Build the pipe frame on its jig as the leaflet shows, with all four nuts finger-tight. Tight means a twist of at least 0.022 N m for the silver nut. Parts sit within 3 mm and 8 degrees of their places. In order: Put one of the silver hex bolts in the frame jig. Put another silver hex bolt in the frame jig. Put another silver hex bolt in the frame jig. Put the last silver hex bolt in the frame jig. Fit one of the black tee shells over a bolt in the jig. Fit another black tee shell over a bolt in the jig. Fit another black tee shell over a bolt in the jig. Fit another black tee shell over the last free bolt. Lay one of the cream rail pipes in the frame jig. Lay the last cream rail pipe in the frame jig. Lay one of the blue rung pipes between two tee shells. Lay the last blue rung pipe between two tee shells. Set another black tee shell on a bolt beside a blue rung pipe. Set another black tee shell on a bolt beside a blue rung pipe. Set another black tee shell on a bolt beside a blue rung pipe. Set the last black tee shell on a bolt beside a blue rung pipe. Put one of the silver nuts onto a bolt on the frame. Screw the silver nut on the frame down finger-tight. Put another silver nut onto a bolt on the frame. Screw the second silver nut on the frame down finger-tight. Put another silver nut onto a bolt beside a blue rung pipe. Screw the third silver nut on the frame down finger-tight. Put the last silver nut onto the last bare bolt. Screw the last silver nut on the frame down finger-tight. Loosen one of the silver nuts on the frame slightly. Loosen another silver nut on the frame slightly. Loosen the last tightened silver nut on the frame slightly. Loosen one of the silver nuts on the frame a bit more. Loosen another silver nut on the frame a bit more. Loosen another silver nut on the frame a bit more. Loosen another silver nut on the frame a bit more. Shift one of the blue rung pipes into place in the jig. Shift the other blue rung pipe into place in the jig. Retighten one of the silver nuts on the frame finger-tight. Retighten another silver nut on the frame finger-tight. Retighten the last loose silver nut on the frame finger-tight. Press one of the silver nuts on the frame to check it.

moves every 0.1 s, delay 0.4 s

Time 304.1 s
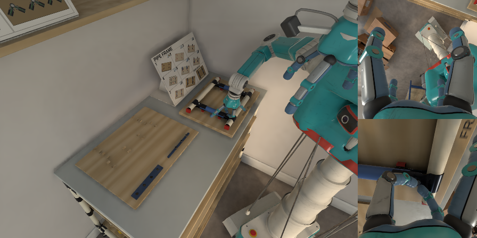C545 R562693453494600504532506405005t500490611i596500608m500509611r404500609e613620502 L562559322500600500453500588126t500573623i573500623m500427623r427500623e620539294

R501504500498525501500
R500501500497547502500m500501501e520531488
R500500501497557502500t500500501
R501500500497558502500m500502502
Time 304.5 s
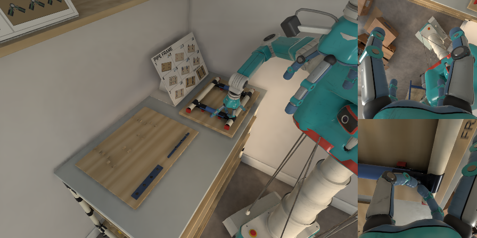C545 R562694454494600504531505405005t500490611i596500608m500509611r404500609e614621502 L562559322500600500453500588126t500573623i573500623m500427623r427500623e620539294

R500500500497558502500e519537476
R500500500497559502500
R501500500497559502500m500503503
R501499500497555502500
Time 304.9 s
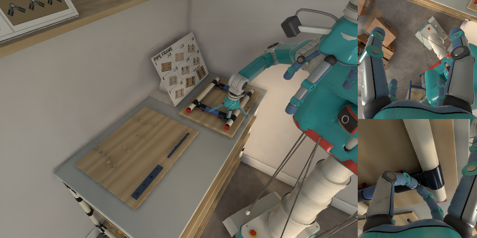C545 R562694453494600504464501407004t500491611i596500608m500508610r404500609e622635496 L562559322500600500453500588126t500573623i573500623m500427623r427500623e620539294

R500496500498535502500m500504503
R500493501500509501500m500504503
R500493501502478499500m500502501
R501495500503454498500m500499499
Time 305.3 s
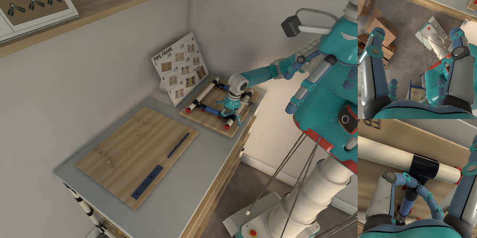C545 R563695453494600504405496468004t500491611i596500608m500508610r404500609e630649484 L562559322500600500453500588126t500573623i573500623m500427623r427500623e620539294

R500497500503444498500e487469527
R500499500503442497500
R501499500503442497500
R501498501503442498500
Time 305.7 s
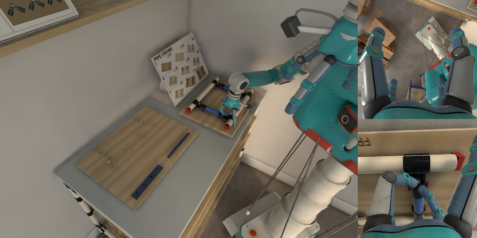C545 R562693453494600504407496463007t500491611i596500608m500511612r404500609e627645489 L562559322500600500453500588126t500573623i573500623m500427623r427500623e620539294

R500498500503442498500e482467516
R500500500503446498500
R500503501502467499500
R501506500500493500500
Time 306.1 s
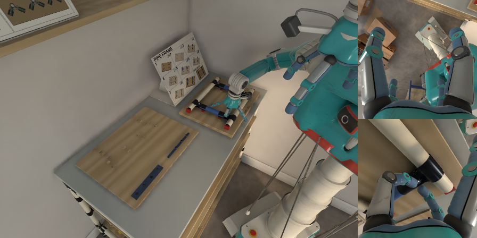C545 R562693453494600504469502405006t500491611i596500608m500510611r404500609e620629499 L562559322500600500453500588126t500573623i573500623m500427623r427500623e620539294

R501504500498523501500
R500501500497547502500m500500501
R500501500497557502500e522537483
R500500500497559502500
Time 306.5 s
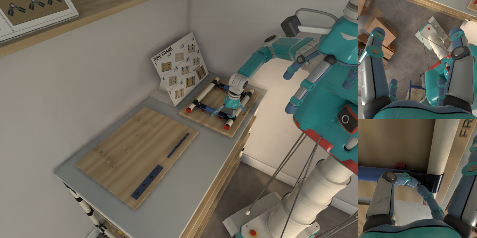C545 R562694454494600504531506405006t500491611i596500608m500510611r404500609e615622502 L562559322500600500453500588126t500573623i573500623m500427623r427500623e620539294

R500500500496560502500m500502503
R500500501496560502500
R500500501497559502500m500503503e516536469
R500500500497555502500
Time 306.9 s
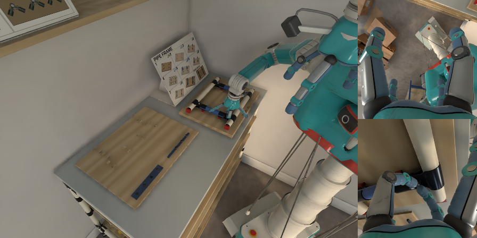C545 R562695453494600504464501407004t500491611i596500608m500508609r404500609e623636495 L562559322500600500453500588126t500573623i573500623m500427623r427500623e620539294

R501500500498535501500
R500500501500513500500m500504503
R500500501m500504504
hold
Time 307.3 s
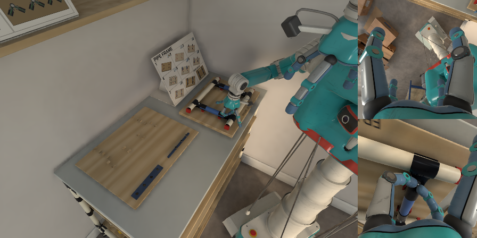C545 R562695453494600503405495468004t500490611i596500608m500508610r404500609e630650483 L562559322500600500453500588126t500573623i573500623m500427623r427500623e620539294

R500500501500501500500t500496500m500509504
R500498501t500494500m500511504
R500497501500496500500m500512504
R500496500501476499500t500496500m500512504
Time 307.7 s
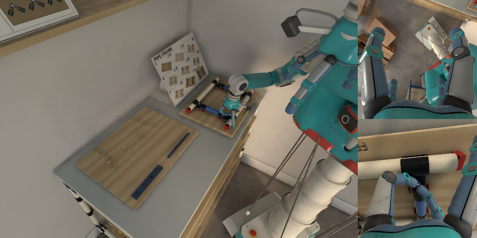C545 R562695453494600504401495488004t500491611i596500608m500508610r404500609e630652482 L562559322500600500453500588126t500573623i573500623m500427623r427500623e620539294

R500496500503454498500t500499500
R500497500503444498500t500501500
R501497500503443498500m500497498
R501497500503442498500m500494497e484468522
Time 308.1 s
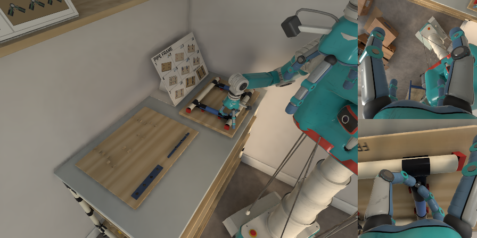C545 R562694453494600503402495480016t500485611i596500608m500515612r404500609e629649484 L562559322500600500453500588126t500573623i573500623m500427623r427500623e620539294

R500498500503442498500
R500500500503443498500
R500501501503447498500
R500500501502467499500m500499500
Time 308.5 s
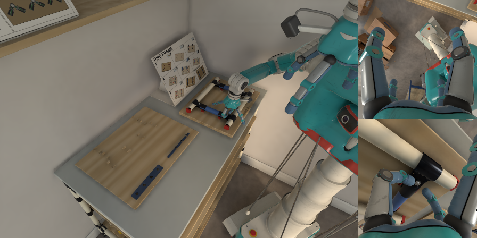C545 R562693453494600504449500414020t500485611i596500608m500519613r404500609e622634496 L562559322500600500453500588126t500573623i573500623m500427623r427500623e620539294

R501499500501489500500
R501499500500498500500
hold
hold
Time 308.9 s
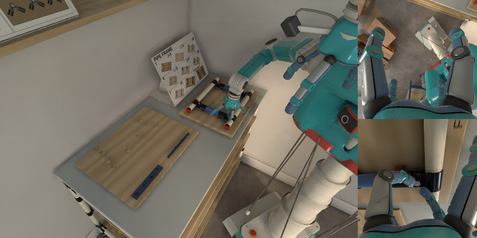C545 R562694453494600504528505404016t500486611i596500608m500515611r404500609e614622502 L562559322500600500453500588126t500573623i573500623m500427623r427500623e620539294

R500500500t500504500m500496500
R500501500t500505500m500495500
R500501500500502500500m500495500
R500500500500504500500t500504501m500495500
